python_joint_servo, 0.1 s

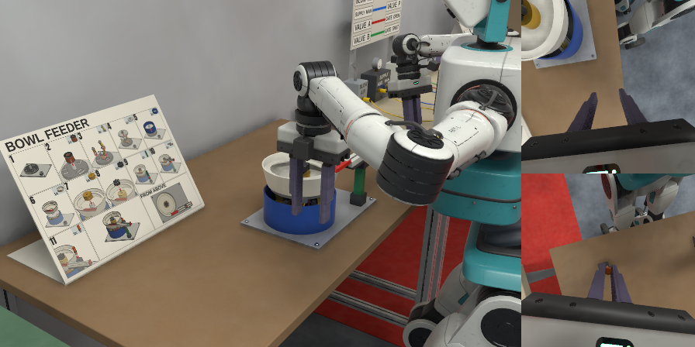R joints 86 92 -84 132 -74 96 -105, 246 -335 89, -22 14 -97, 55 83 0, 13. L joints 109 83 -95 130 -79 99 -53, 319 340 139, 0 0 -100, -98 18 0, 50. Torso joints 325. Base. Camera -3 1279 640, 38 -84 -39, -91 -42 0
right.servo_j([1.509, 1.601, -1.472, 2.306, -1.290, 1.669, -1.835])
right.gripper.move(0.013)
left.servo_j([1.897, 1.445, -1.653, 2.263, -1.379, 1.728, -0.922])
left.gripper.move(0.050)
torso.move(0.325)
base.move(0.000, 0.000, 0.000)

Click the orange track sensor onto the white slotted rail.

right.servo_j([1.538, 1.490, -1.428, 2.329, -1.238, 1.686, -1.677])
right.gripper.move(0.000)
left.servo_j([1.890, 1.448, -1.659, 2.265, -1.389, 1.718, -0.924])
torso.move(0.328)
